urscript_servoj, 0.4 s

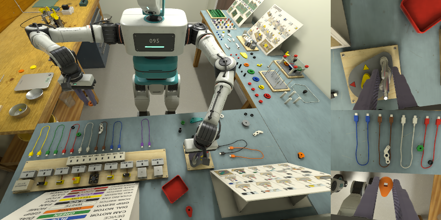R joints 113 69 -100 116 -78 97 49, 389 -320 197, 0 0 -100, -3 -100 0, 28. L joints 92 16 -110 45 105 -79 32, 625 190 61, 0 0 -100, 8 -100 -1, 26. Torso joints 365. Base. Camera 865 25 782, -59 4 -81, 3 100 2
servoj([1.9738, 1.2028, -1.7524, 2.0164, -1.3546, 1.6846, 0.8479]) # right
rq_move(200) # right
servoj([1.6108, 0.2707, -1.9158, 0.7774, 1.8364, -1.3703, 0.5572]) # left
rq_move(202) # left
set_torso([0.365])
set_base([0.000, 0.000, 0.0000])

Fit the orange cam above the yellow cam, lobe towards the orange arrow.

rq_move(253) # right
servoj([1.7048, 0.2855, -1.8679, 0.7962, 1.8410, -1.4821, 0.5635]) # left
set_base([0.000, 0.000, 0.0002])
